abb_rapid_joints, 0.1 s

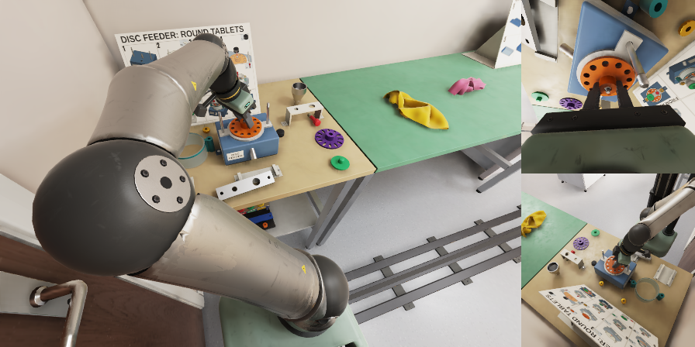R joints 99 -34 86 105 19 63 -135, 496 27 105, 19 -33 -93, 87 50 0, 28. Torso joints 331. Base. Camera 5 128 486, 59 -18 -79, -29 -96 0
MoveAbsJ [98.6,-34.4,86.4,105.2,19.1,63.1,-134.9], vmax, fine, tool0;
g_MoveTo 28.4;
Set_torso [331.4];
Set_base [0.0,0.0,0.0];

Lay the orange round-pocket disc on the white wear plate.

MoveAbsJ [98.8,-34.5,86.6,105.4,19.2,62.8,-135.0], vmax, fine, tool0;
g_MoveTo 0.0;
